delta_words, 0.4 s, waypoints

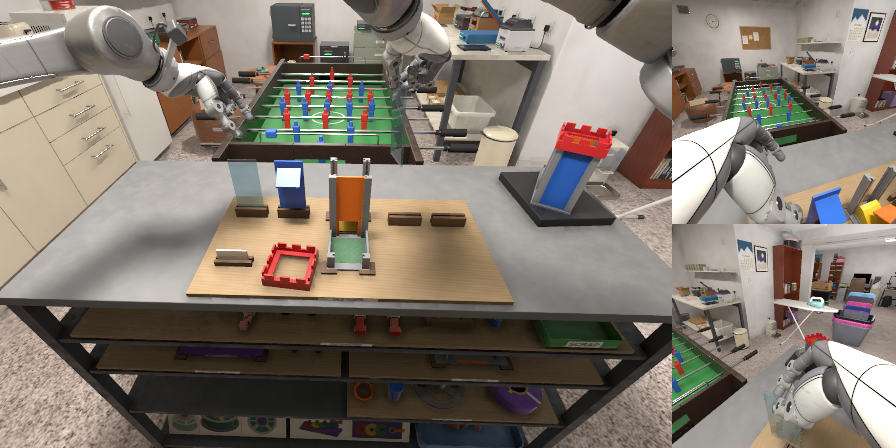R 107 156 570, -14 83 54, 95 -3 30, 0, tips 18 44 134, 25 60 133, 6 59 131, -11 43 72. L -182 243 611, 56 83 0, -3 2 -100, 40, tips 12 -12 134, 16 -90 135, 7 -47 80, -11 -44 71. Camera 485, 0 63 78, 100 0 0

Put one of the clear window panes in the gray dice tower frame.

R left 43 down 1 near 2 cw 14t504518493i498491496m499493496r500500500 L right 0 open 1t500500500i500499500m500500500r500500500
